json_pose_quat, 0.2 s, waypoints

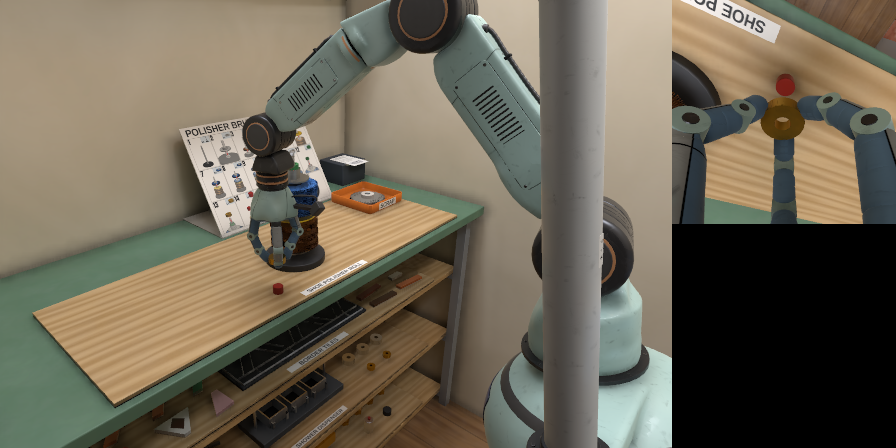R 481 107 91, 0 -1 -100, 12 99 -1, 27, tips 0 -23 146, 18 10 146, -18 11 146. Base. Camera -182 671 535, 61 -68 -40, -75 -67 0
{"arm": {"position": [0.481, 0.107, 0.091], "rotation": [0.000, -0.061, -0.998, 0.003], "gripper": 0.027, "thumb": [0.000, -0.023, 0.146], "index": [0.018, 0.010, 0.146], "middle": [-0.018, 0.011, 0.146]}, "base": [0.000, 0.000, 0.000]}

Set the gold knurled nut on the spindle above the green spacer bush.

{"arm": {"position": [0.481, 0.107, 0.145], "rotation": [0.000, 0.026, -1.000, 0.003], "gripper": 0.013, "thumb": [0.000, -0.004, 0.137], "index": [-0.005, -0.003, 0.132], "middle": [0.006, -0.004, 0.131]}, "base": [0.000, -0.001, 0.000]}
